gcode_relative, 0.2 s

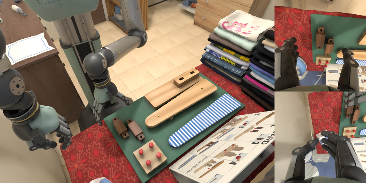R 584 -172 294, 0 1 -100, -16 99 1, 6, tips 0 -13 145, 23 11 146, 0 11 146, -23 11 146. L 443 14 131, 19 3 -98, -16 99 0, 126, tips 0 74 145, 23 -72 147, 0 -72 147, -23 -72 147. Camera 868 -22 730, -61 22 -76, 41 91 -6

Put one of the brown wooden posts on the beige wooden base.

T1 G91 G1 X0.0 Y0.0 Z0.0 A0.0 B0.0 C0.0 S5.9
T2 G91 G1 X1.6 Y0.0 Z-5.2 A-0.4 B1.4 C0.0 S111.5
T2 M100 (thumb) 0.0 -6.9 0.2
T2 M100 (index) 0.0 7.2 0.2
T2 M100 (middle) 0.0 7.2 0.2
T2 M100 (ring) 0.0 7.2 0.2
